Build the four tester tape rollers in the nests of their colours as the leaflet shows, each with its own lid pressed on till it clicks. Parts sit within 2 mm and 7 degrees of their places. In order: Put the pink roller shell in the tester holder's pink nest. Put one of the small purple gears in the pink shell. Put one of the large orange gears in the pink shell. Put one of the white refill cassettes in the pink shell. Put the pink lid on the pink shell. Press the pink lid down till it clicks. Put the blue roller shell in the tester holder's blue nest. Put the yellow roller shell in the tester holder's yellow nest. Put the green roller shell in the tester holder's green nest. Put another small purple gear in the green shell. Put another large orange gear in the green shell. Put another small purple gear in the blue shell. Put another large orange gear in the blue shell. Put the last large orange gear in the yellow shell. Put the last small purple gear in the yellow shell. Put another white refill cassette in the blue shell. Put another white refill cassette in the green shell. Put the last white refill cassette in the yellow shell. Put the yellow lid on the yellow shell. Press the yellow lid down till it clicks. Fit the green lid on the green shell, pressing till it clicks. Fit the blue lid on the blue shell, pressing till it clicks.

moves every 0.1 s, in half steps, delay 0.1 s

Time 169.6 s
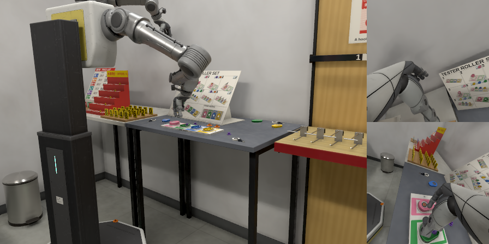C511 R484572645489599496465500594014t516529622i518572624m507547580r489543571e508501540 L469464739500600500449500414104t509510633i525388635m507387635r489387631e368405727

R369490540500468500500
R367490542500468500500
R367488542500468500500
R367488542500468500500
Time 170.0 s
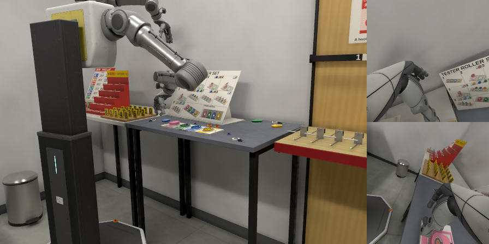C511 R458571653491599494445500584014t516529622i518572624m507547580r489543571e505515554 L469464739500600500449500414104t509510633i525388635m507387635r489387631e369405727

R375490539500470500500e464564597
R387492535501474502500e461556592
R411492527501478502500
R438494517503486500500
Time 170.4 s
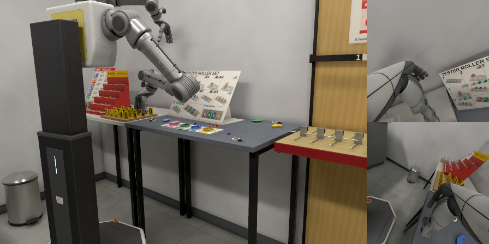C511 R433569661493599492429501570014t516529622i518572624m507547580r489543571e497529573 L469464740500600500449500414104t509510633i525388635m507387635r489387631e369405727

R464496509502492499500
hold
hold
hold
